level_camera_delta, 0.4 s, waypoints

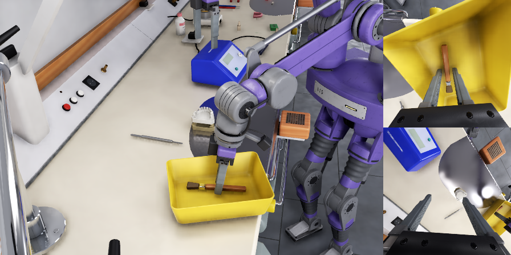R 28 441 1102, 0 100 0, 50 0 -87, 80. L 46 662 717, -14 99 2, -13 0 -99, 27. Camera 682, -2 56 82, 100 3 0

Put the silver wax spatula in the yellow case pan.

R500500500 L499462500500501500500
